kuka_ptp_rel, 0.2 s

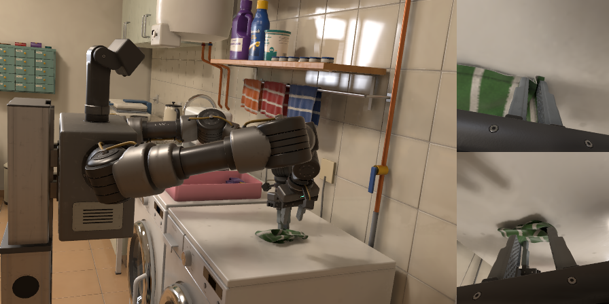R joints 112 33 -108 96 -54 20 67, 594 -148 966, 15 42 -89, -98 -2 -17, 40. L joints 101 -8 -128 42 -59 42 69, 669 26 865, 0 -18 -98, 99 15 -3, 13. Torso joints 638. Base. Camera -50 -1242 1375, 36 92 -18, 93 -35 8

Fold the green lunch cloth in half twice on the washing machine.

L: PTP_REL {A1 -0.12, A2 -0.16, A3 -0.28, A4 -0.43, A5 0.11, A6 0.27, A7 -0.10}
L: GRIP(9.4)
